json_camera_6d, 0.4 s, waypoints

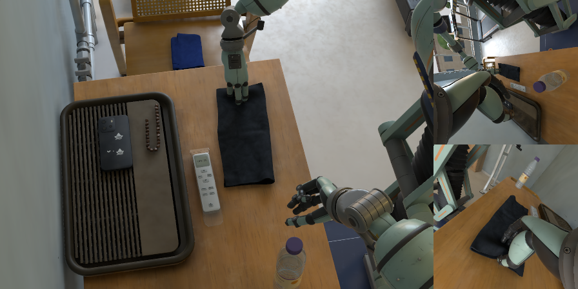R 64 -143 1975, 2 56 83, 8 82 -56, 29, tips 15 25 124, 24 69 126, 7 69 125, -10 40 66. L 152 136 1389, -74 38 56, -29 57 -77, 25, tips 15 -27 124, 23 -66 125, 6 -67 125, -10 -40 66. Camera 1578, 0 -56 -83
{"right": {"position": [0.064, -0.143, 1.975], "rotation": [0.996, -0.079, 0.031, 0.083, 0.823, -0.563], "gripper": 0.029, "thumb": [0.015, 0.025, 0.124], "index": [0.024, 0.069, 0.126], "middle": [0.007, 0.069, 0.125], "ring": [-0.010, 0.040, 0.066]}, "left": {"position": [0.152, 0.136, 1.389], "rotation": [0.610, 0.728, 0.313, -0.289, 0.572, -0.767], "gripper": 0.025, "thumb": [0.015, -0.027, 0.124], "index": [0.023, -0.066, 0.125], "middle": [0.006, -0.067, 0.125], "ring": [-0.010, -0.040, 0.066]}}

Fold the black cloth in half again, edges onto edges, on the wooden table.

{"right": {"position": [0.065, -0.144, 1.977], "rotation": [0.996, -0.079, 0.031, 0.083, 0.827, -0.557], "gripper": 0.016, "thumb": [0.015, 0.031, 0.124], "index": [0.024, 0.060, 0.126], "middle": [0.007, 0.062, 0.125], "ring": [-0.010, 0.040, 0.066]}, "left": {"position": [0.152, 0.136, 1.389], "rotation": [0.611, 0.728, 0.312, -0.289, 0.572, -0.768], "gripper": 0.025, "thumb": [0.015, -0.027, 0.124], "index": [0.023, -0.066, 0.125], "middle": [0.006, -0.068, 0.125], "ring": [-0.010, -0.040, 0.066]}}
